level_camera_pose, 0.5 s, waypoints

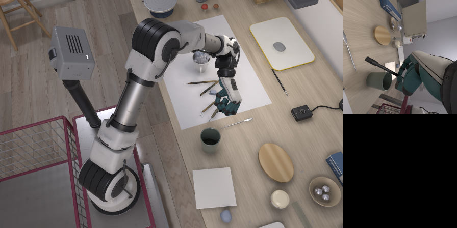R 124 983 560, -49 75 -45, 65 -3 -76, 0, tips 18 35 106, 20 52 108, 6 44 64, -10 42 57. Camera 1153, -5 87 50, 100 6 0
R531746390451575455565497424000t500500500i500500500m500500500r500500500

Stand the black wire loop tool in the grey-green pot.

R517737369435531431573500432000t500503498i500495497r500499500
